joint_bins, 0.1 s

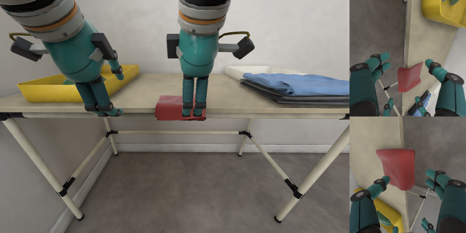R joints 106 45 -79 127 53 -94 -74, 469 -35 60, 53 -1 -85, -85 0 -53, 76, tips 0 -47 145, 12 46 146, -12 46 146. L joints 65 47 -42 143 25 -113 -105, 461 134 70, 66 0 -75, 75 0 66, 75, tips 0 47 146, 12 -45 147, -12 -45 147. Torso joints 385. Base. Head 0 29. Camera 187 0 156, 88 0 -48, 0 -100 0

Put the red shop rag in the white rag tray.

126 128 121 133 113 125 134 157 128 128 128 128 128 128 128 128 128 129 124 120 124 118 130 130 155 128 128 128 128 128 128 128 128 128 128 128 128 128 128 128
